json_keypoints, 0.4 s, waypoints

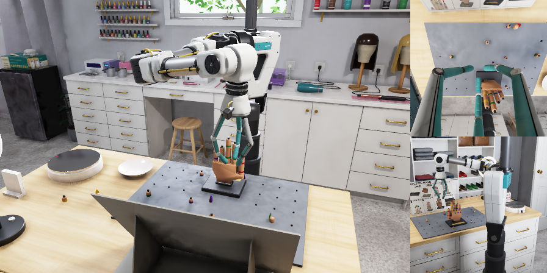R 512 -396 197, -1 -1 -100, -97 -26 1, 29, tips 0 -21 199, 18 10 199, -18 10 199. Base. Camera 1187 -799 611, -83 39 -40, 42 91 -1
{"arm": {"points": [512.9, -394.5, 317.1, 535.4, -389.9, 196.8, 487.8, -402.5, 197.5], "thumb": [0.0, -20.9, 199.5], "index": [18.3, 10.5, 199.4], "middle": [-18.3, 10.4, 199.3]}, "base": [0.0, 0.0, 0.000]}

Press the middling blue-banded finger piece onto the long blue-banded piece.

{"arm": {"points": [533.2, -474.2, 204.5, 557.1, -480.3, 84.5, 509.4, -468.6, 84.4], "thumb": [0.0, -21.2, 199.6], "index": [17.8, 10.1, 199.5], "middle": [-18.5, 10.3, 199.2]}, "base": [0.0, 0.1, 0.000]}
